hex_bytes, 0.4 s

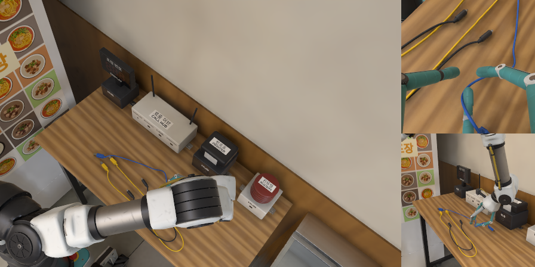R 17 1275 488, -54 81 22, 53 12 84, 27, tips 0 -20 200, 17 10 200, -17 10 199. Base. Camera 1335, 9 86 51, 99 -10 0

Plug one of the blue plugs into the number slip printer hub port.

6EB6B98509486754ECD80800800800800800800800800800800800800
